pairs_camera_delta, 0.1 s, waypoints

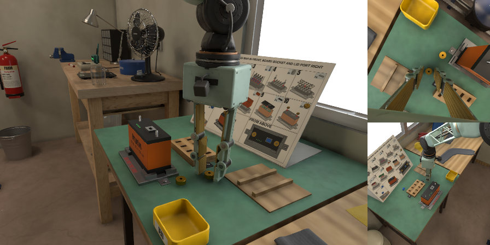R 63 105 578, -3 94 34, -80 -22 56, 38. Camera 325, 2 -94 -34

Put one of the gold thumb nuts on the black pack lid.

position x=+0 y=+2 z=+0 rotation rx=+0.0 ry=+0.0 rz=-0.1
